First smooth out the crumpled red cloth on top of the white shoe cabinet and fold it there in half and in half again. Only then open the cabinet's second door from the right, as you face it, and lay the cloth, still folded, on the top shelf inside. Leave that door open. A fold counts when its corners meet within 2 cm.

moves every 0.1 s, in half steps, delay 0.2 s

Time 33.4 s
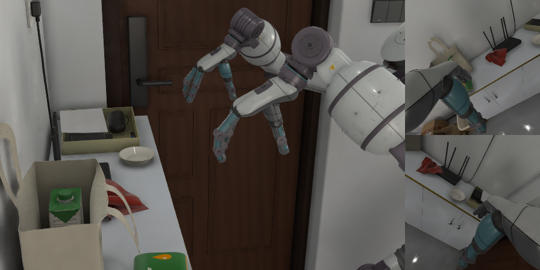C522 R509641687500600500402500481119t521486652i530630654m506630655e579644782 L528622535500600500598500519119t522514652i530370654m506370654e629628478

hold
L496502502t500497501i500503501m500504500
L489504507500502500500t500493501i500507501m500507500
L477508513500506500500t500490501i500510501m500510500
L467512520500510500500t500489500i500510500m500511500
L455518526500512500500t500490500i500510500m500511500
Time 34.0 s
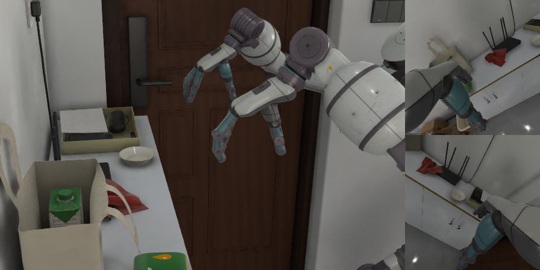C522 R509641687500600500402500481119t521486652i530630654m506630655e579644782 L527622536500600500598500518112t522509653i530376655m506375654e628628479

L447522532500514500500t500490500i500510500m500511500
L443522534500514500500t500489500i500510500m500511500
L442520536500516500500t500489500i500510500m500511500
R500500500 L442520536500516503500t500489500i500511500m500511500e458506525
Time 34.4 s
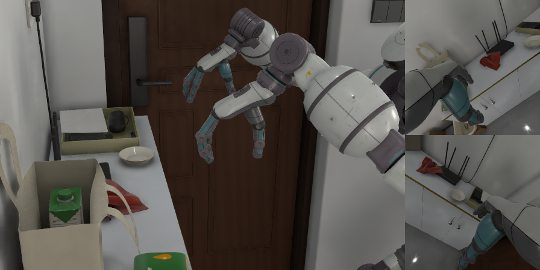C522 R509641687500600500402500481119t521486652i530630654m506630655e579644782 L517626542501600500600499508086t522496653i530389655m506389654e621629482

L443522534500514503500t500489500i500511500m500511500e460506525
L444522533500514500500t500490500i500511500m500511500e463506525
L443522534500516500500t500491500i500511500m500511500
L443520534500516503500t500491500i500511500m500511500
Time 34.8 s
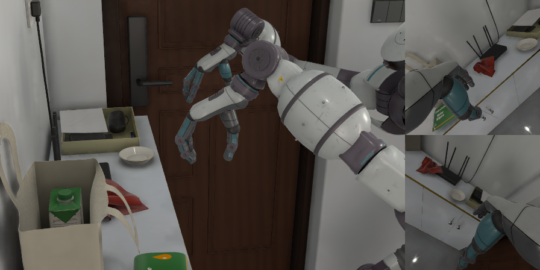C522 R509641687500600500402500481119t521486652i530630654m506630655e579645781 L504631550501600500600499497058t522482653i530403655m506403655e611631488

L443522534500514503500t500491500i500506500m500505500
L441522533502514501500t500492500i500506500m500505500
L443522534500516500500t500497499i500505499
L443522534499516502500t501488497i500512497m500507498
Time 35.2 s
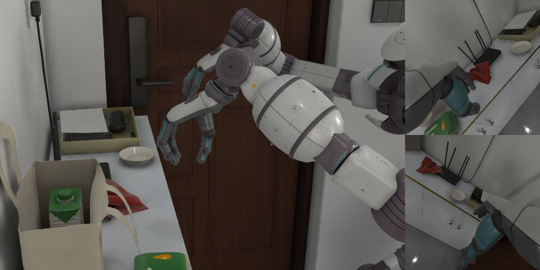C522 R509641687500600500402500481119t521486652i530630654m506630655e579644782 L493635556501600500599499486038t522472653i530414655m506414655e601633495

L443520534500514503500t500499500i501500500m500501500e462502536
L443520534500514503500t500498500i500501500m500501500
L443520534499514502500t500491498i500504499m500503499
L443522534500516500500t499502501i500497501m500499501
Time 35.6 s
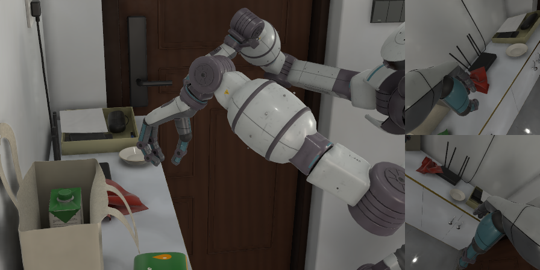C522 R509641687500600500402500481119t521486652i530630654m506630655e579644781 L478640564501600500596499474024t522464652i530421654m506419654e592634503

L443522534502516501500m500498501
L443522534500514503500i500494501
L443520534499514502500m500499500
L443520534499516502500
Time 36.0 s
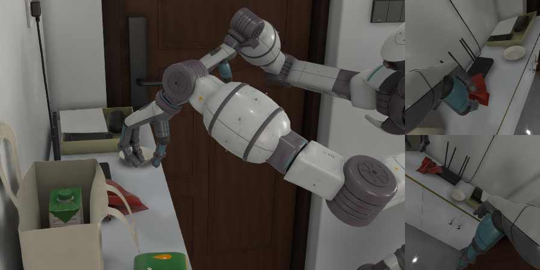C522 R509641687500600500402500481119t521486652i530630654m506630655e578645781 L466645571501600500593499462027t521465653i530418655m506418655e583635514

L443522534500516503500e463494557
L443524534502514501500
L444520533500514500500
L450522532499512502500
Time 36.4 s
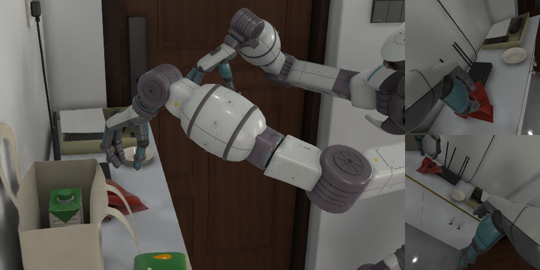C522 R509641687500600500402500481119t521486652i530630654m506630655e578645781 L453650579501600500588499452029t521467653i530417654m506417655e574635527

L455524529500510503500
L466528521500508503500
L476530514499506502500
L487532507
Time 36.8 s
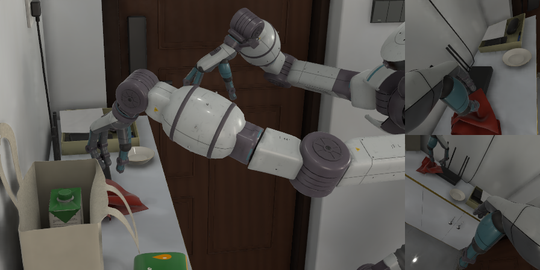C522 R509641687500600500402500481119t521486652i530630654m506630655e578645781 L442655585501600501583500444029t521467653i530417654m506417655e566634542

L492528504
L496524502
L498516503
L499508502
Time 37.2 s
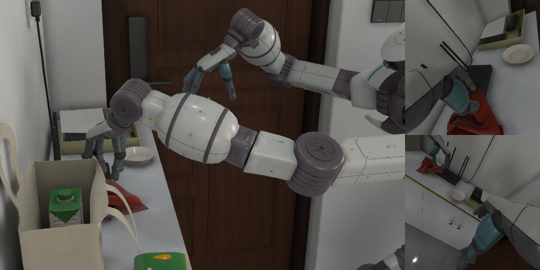C522 R509641687500600500402500481119t521486652i530630654m506630655e579645781 L439661587501600500582499442029t521467653i530417654m506417655e564636547

hold
hold
L500500497
L498504493
L496508492
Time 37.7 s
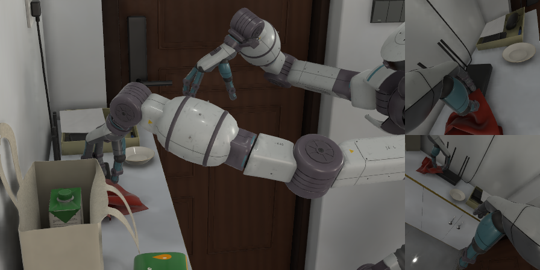C522 R509641687500600500402500481119t521486652i530630654m506630655e578645781 L439663587501600500582500442029t521467653i530417654m506417655e564637547

L496508495
L500508497
L500506500
L500508500
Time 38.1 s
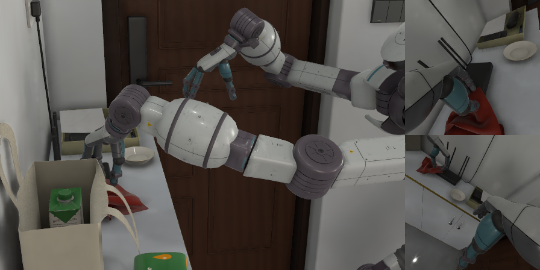C522 R509641686500600500402500481119t521486652i530630654m506630655e578645781 L439664586501600500582500442029t521467653i530417654m506417655e564637547

L500508500
L500508500t500497500i500501500m500502500
Lt500494500i500504500m500505500
L500502500m500505500
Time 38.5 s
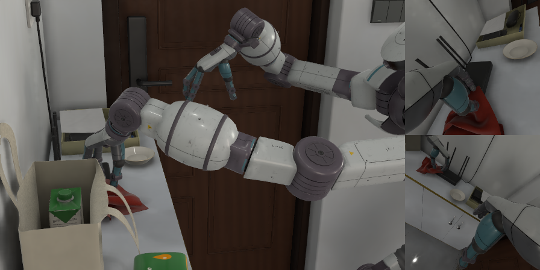C522 R509641687500600500402500481119t521486652i530630654m506630655e578645781 L439666585501600500582500442029t521467653i530417654m506417655e564639547

L500504500t500495500i500504500m500505500
L500506500t500495500i500504500m500505500
L500508500t500495500i500504500m500505500
Lt500495500i500504500m500505500
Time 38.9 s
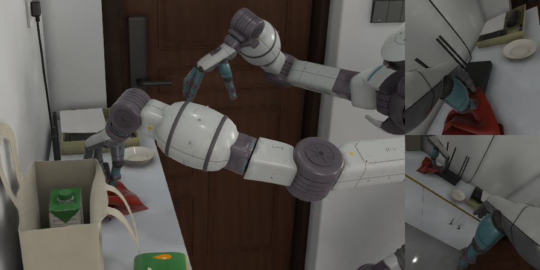C522 R509641687500600500402500481119t521486652i530630654m506630655e578645781 L439666586500600500582500442019t521461653i530421654m506423655e564639547

L498510499t500494500i500504500m500505500
Lt500494499i500504500m500505500
Lt500498499i500505500m500505500
Li500505500m500505500
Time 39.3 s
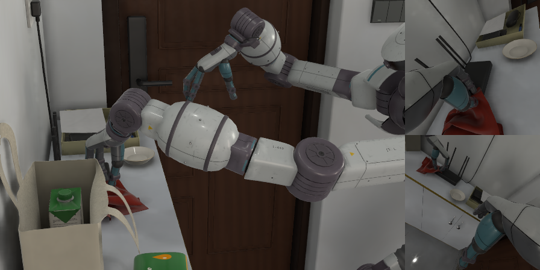C522 R509641687500600500402500481119t521486652i530630654m506630655e578645781 L439666586500600500582500442009t521457654i530426654m506429655e564639547

Li500505500m500505500
Li500505500m500505500
Li500505500m500504500
Li500505500
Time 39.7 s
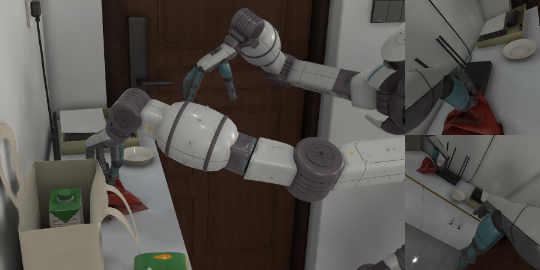C522 R509641687500600500402500481119t521486652i530630654m506630655e579645781 L439666586500600500582500442002t521456653i530431655m506434655e564639547

Li500503500m499500500
Lt502486496i500508497m500504498
L500512497t503473490i499516492m501509495
Lt504465485i499521489m501511494
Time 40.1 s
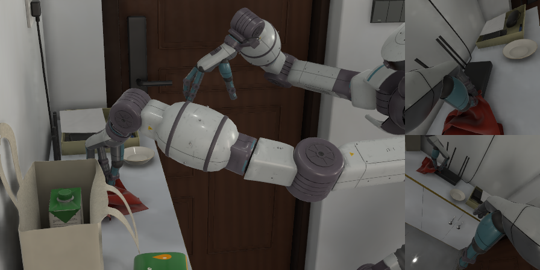C522 R509641687500600500402500481119t521486652i530630654m506630655e579645781 L439666586500600500582500442000t521456653i530437655m506439654e564639547

hold
Lt505467486
hold
hold
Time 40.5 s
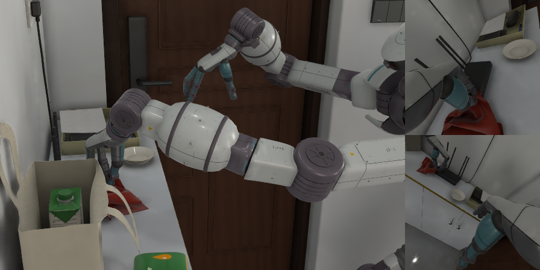C522 R509641687500600500402500481119t521486652i530630654m506630655e578645781 L439666586500600500582500442000t520453653i529437654m504442653e564639547

Rt500502501i500498501m500498500 L500500497
Rt500505501i500495501m500494500 L502488497
R497500498t500508501i500492501m500491500 L508468499500498500500
R498498493t500510501i500491500m500490500 L516446499500496500500
R492496484500498500500t500510500i500490500m500490500 L527430498500490500500
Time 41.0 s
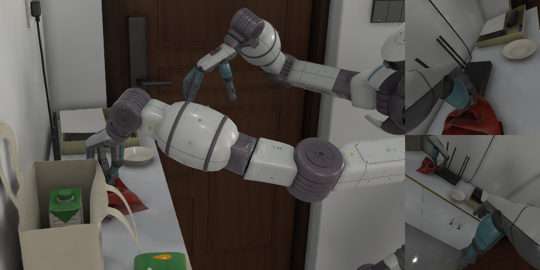C522 R509641687500600500402500481118t521489653i530627654m506628654e578645781 L439666585501600500582500442000t520453653i529436655m504442653e564639546

R484496472500496500500t500511500i500490500m500489500 L535422497500484500500
R476494459500494500500t500511500i500490500m500489500 L544422496500478500500e524470450
R471494450500494500500t500511500i500489500m500489500 L548424497498472499500i500523489e525464451
R469494446500494500500t500511500i500489500m500489500 L554422496498468499500e524460456
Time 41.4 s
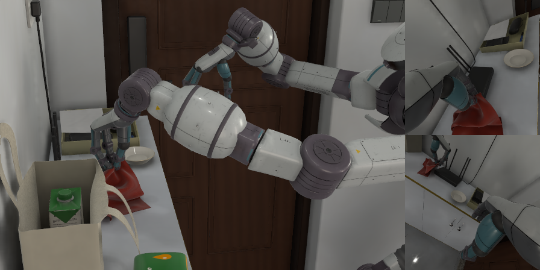C522 R507640683500600500402500480092t522502653i530614655m506615654e575645778 L444652585500600500586500449000t520453653i529436655m504442653e567634541

R469494446500494500500t500510500i500489500m500489500 L555426497500466500500
R468492447500494500500t500510500i500489500m500489500 L552428498500466500500t505468486
R471494450502494501500t500509500i500489500m500489500 L550436498501466498500
R471498455500494503500t500509500i500489500m500489500 L548444497501466498500
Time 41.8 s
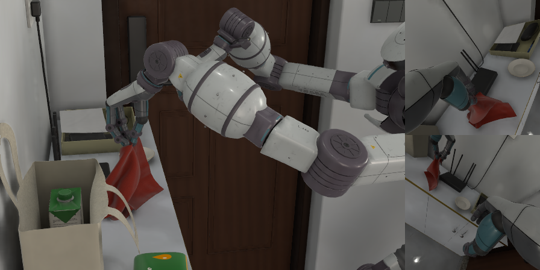C522 R501639672501600500403501475065t522515653i530600655m506601655e566644768 L456635585499600499595500470000t520453653i529436655m504442653e573627530

R473500459499494502500t500509500i500494500m500489500 L548452497498466499500
R474500462499494502500t500510500i500494500m500495500 L547454498498466499500e514464488
R475500463499494502500t500499500i500498500m500499500 L547456498498468499500e516460489
R474500465499496502500t500507498i500491498m500497499 L547456498500468497500
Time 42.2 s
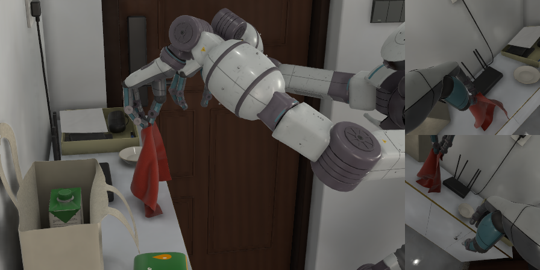C522 R494638662501600500404501471041t521526653i530587655m506587655e559643759 L467622584499600500600501496000t520453652i529436655m504442653e577620525

R475502463500496500500t500501500i500498500m500498500 L545462497500466497500
R476498469500496500500t500502500i500499500m500499500 L538460497500470500500
R481502472500496500500t501510498i500494499m500497499 L534468499500476500500
R488500480499496502500t500501500i500501500m499500500 L526476500498482499500
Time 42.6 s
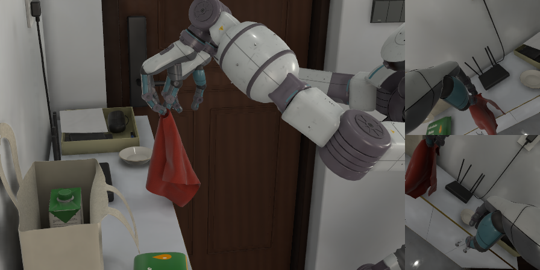C522 R489637653500600500406500467029t522532653i530581654m506583654e554643752 L477613584500600500598500521000t520453653i529436655m504442653e579612523

R491500488t500503500i500499500m500499500 L516484499498488499500
R495500496t499496501i500504501m500501501 L506494499
hold
Ri500502500 L500500500
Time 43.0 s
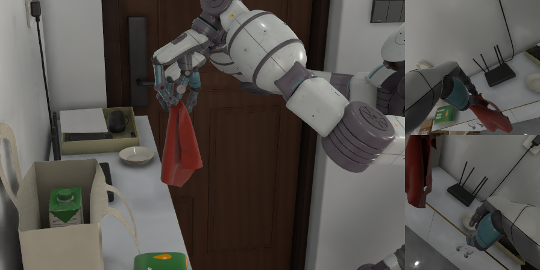C522 R486638649500600500407500464026t522535653i530580654m505582654e552643748 L483608583499600500594501535000t520453653i529436655m504442653e580609524

hold
hold
hold
hold
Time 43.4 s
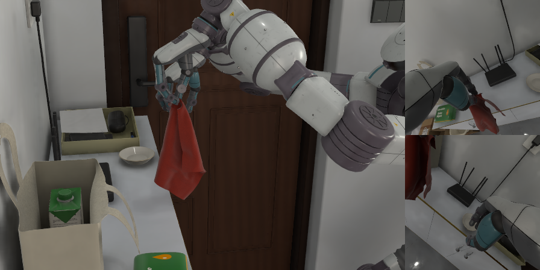C522 R486638649500600500406500465029t521533653i530582654m506583655e552643748 L483607583500600500594500535000t520453653i529436655m504442653e580608524

hold
hold
hold
hold
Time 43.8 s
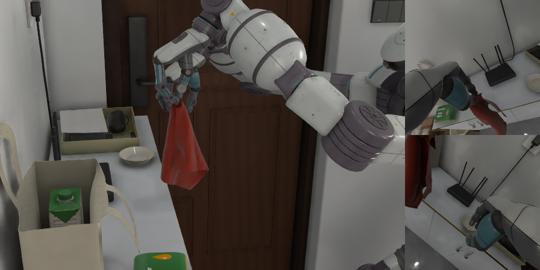C522 R486638649500600500406500465029t521533653i530583654m506583655e552643748 L483607583500600500594500535000t520453653i529436655m504442653e580608524

hold
hold
hold
hold
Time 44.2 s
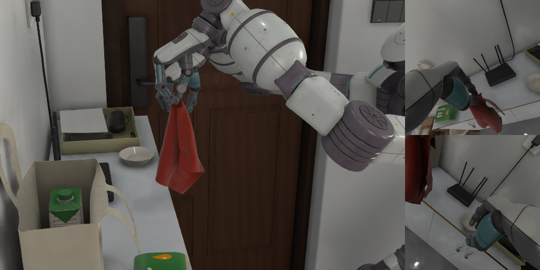C522 R486638649500600500406500465029t521533653i530583654m506583655e552643748 L483607583500600500594500535000t520453653i529436655m504442653e580608524

hold
hold
hold
hold
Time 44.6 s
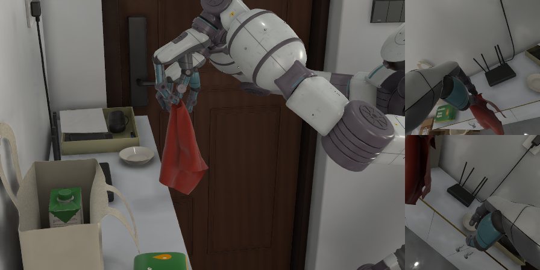C522 R486638649500600500406500465029t521533653i530583654m506583655e552643748 L483607583500600500594500535000t520453653i529436655m504442653e580608524

hold
hold
hold
hold
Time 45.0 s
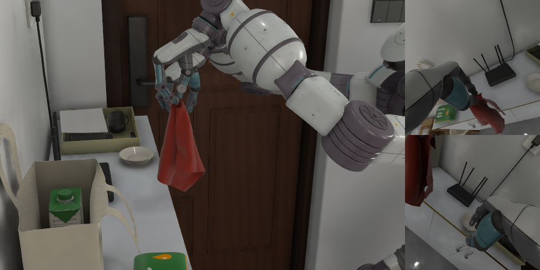C522 R486638649500600500406500465029t521533653i530583654m506583655e552643748 L483607583500600500594500535000t520453653i529436655m504442653e580608524

hold
hold
hold
hold
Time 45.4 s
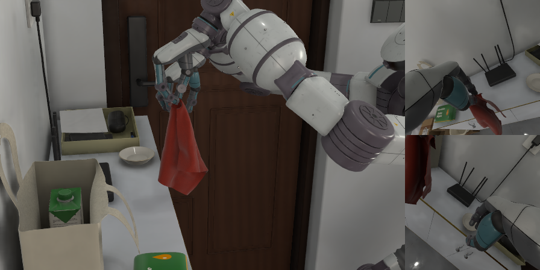C522 R486638649500600500406500465029t521533653i530583654m506583655e552643748 L483607583500600500594500535000t520453653i529436655m504442653e580608524

hold
hold
hold
hold
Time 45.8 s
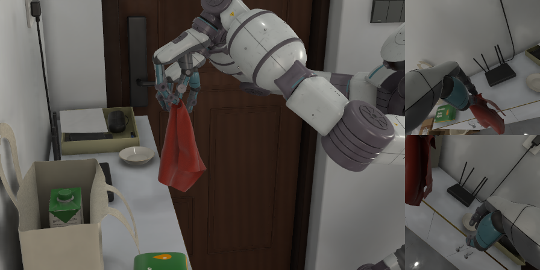C522 R486638649500600500406500465029t521533653i530583654m506583655e552643748 L483607583500600500594500535000t520453653i529436655m504442653e580608524

hold
hold
hold
hold
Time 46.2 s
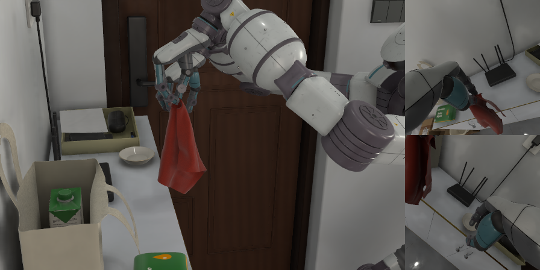C522 R486638649500600500406500465029t521533653i530583654m506583655e552643748 L483607583500600500594500535000t520453653i529436655m504442653e580608524

hold
hold
hold
hold
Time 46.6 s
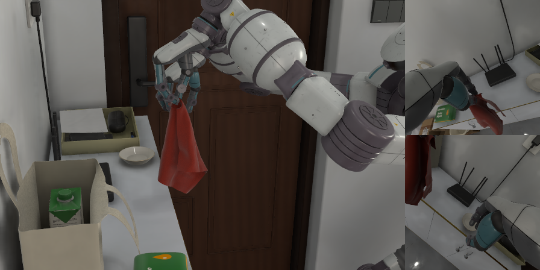C522 R486638649500600500406500465029t521533653i530583654m506583655e552643748 L483607583500600500594500535000t520453653i529436655m504442653e580608524

hold
hold
hold
hold
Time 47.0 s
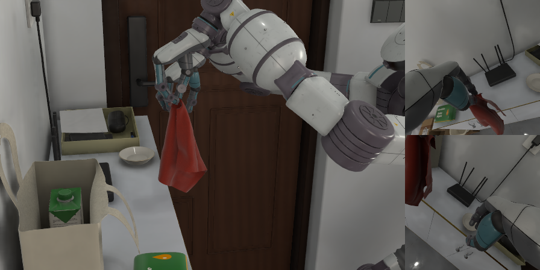C522 R486638649500600500406500465029t521533653i530583654m506583655e552643748 L483607583500600500594500535000t520453653i529436655m504442653e580608524

hold
hold
hold
hold
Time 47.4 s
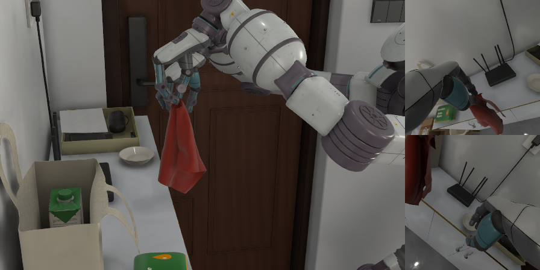C522 R486638649500600500406500465029t521533653i530583654m506583655e552643748 L483607583500600500594500535000t520453653i529436655m504442653e580608524

hold
hold
R501502496496500499500 L500500497500496500500
R499504492491502498500 L501500496500492500500
R500506487485504496500 L502500494502488501500
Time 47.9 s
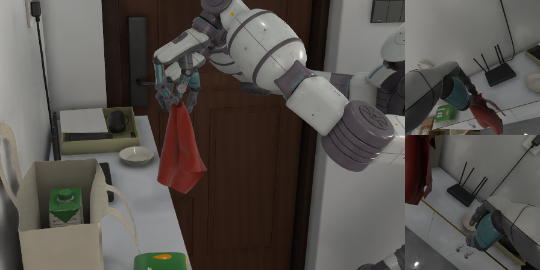C522 R486638649500600500406500465029t521533653i530583654m506583655e552643748 L483607583500600500594500535000t520453653i529436655m504442653e580608524

R501508483476506494500 L502500491503484502500
R500510477471508492500 L503500487503480502500e505490496
R500510474468508493500 L504500485502478501500e508482496
R500512474465508493500 L504498485503478502500e512474494
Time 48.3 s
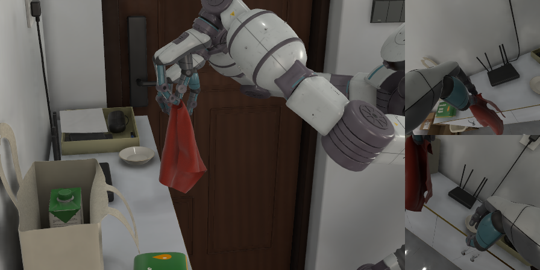C522 R486639645503599488406499467029t521533653i530583654m506583655e552647749 L483607582499600501590501543000t520453653i529436655m504442653e580608524

R500514474465510493500 L504500485503476502500e511478496
R501516473466510491500 L504500485503476502500e512474497
R500514470465508490500 L504500485503476502500t505468486e514468498
R502514471463508492500 L504498485503476502500e510476500
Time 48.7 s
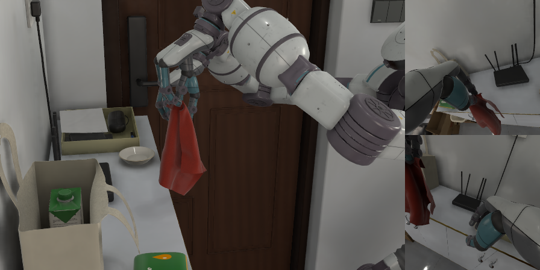C522 R486641639507593464403497474029t521533653i530583654m506583655e555655750 L484607579497600503581501558000t520452652i529436655m504442653e583604523

R502514471465510493500 L504498485503476502500e509476502
R501516473465510493500 L504500485503476502500e512472501
R500516470465508493500 L504500485503478502500e509478502
R500516467465508493500 L503500487502480501500
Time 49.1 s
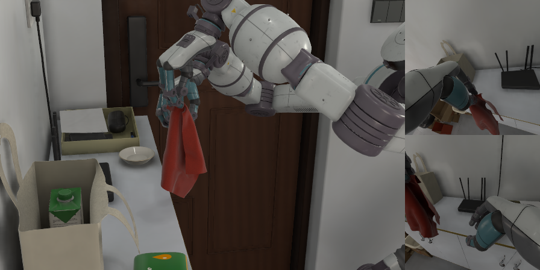C522 R486643632509582443402498480029t521533653i530583654m506583655e557666752 L484607576494600505571501570000t521452652i529436655m504442653e585598522

R497514465464510495500t500498500i500502500m500502500 L501498488502484501500
R497516462464510495500t500497500m500503500 L501500493502490501500
R495514461464510497500i500502500
R496514459464510500500 L500500500500498500500
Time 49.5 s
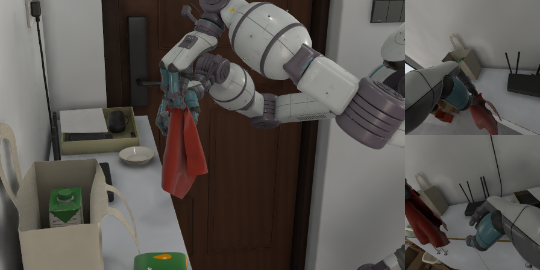C522 R486645623509561421401499488030t521533653i530583654m506583655e561678751 L485607573492599506558500582000t520452652i529436655m504442653e586595523

R496514456464510500500
R494516455463510499500
R494516455463510499500
R495514461468508498500
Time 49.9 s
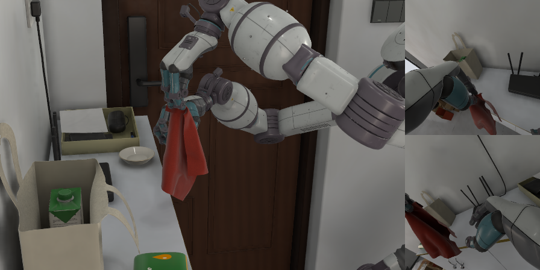C522 R485647614503538408400499496034t521531653i530585654m506585655e564692746 L485607572491599506556500583000t520452652i529436655m504442653e586596523

R496510466473508499500
R497508475480506500500
R499506482487504500500
hold
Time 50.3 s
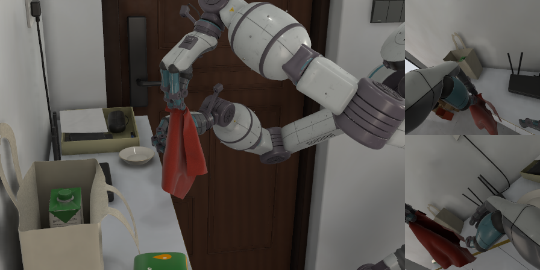C522 R484648605498515401400500502034t521531653i530585654m506586655e569707736 L485607572491599506556500583000t520452652i529436655m504442653e586596523

R500502497
hold
hold
hold
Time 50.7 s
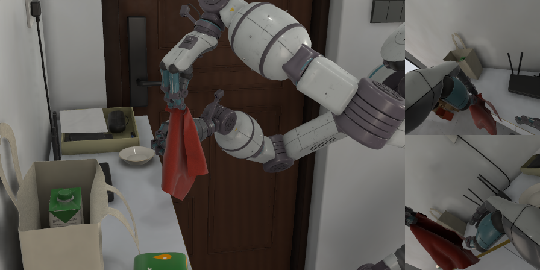C522 R484649603496509400400500504034t521531653i530585654m506586655e570711732 L485607572491599506556500583000t520452652i529436655m504442653e586596523

hold
hold
hold
hold
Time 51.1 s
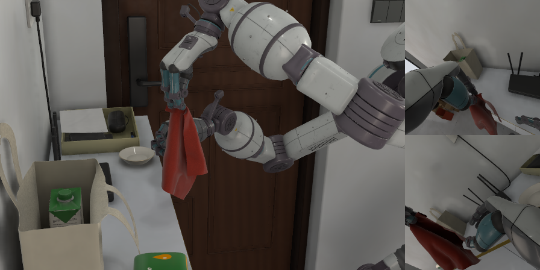C522 R484649603496509401400500504034t521531653i530585654m506586655e570711732 L485607572491599506556500583000t520452652i529436655m504442653e586596523

hold
hold
hold
hold
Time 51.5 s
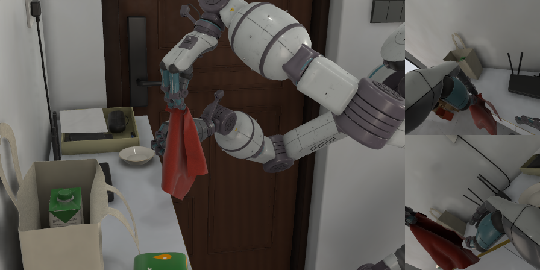C522 R484649603496509401400500504034t521531653i530585654m506586655e570711732 L485607572491599506556500583000t520452652i529436655m504442653e586596523

hold
hold
hold
hold
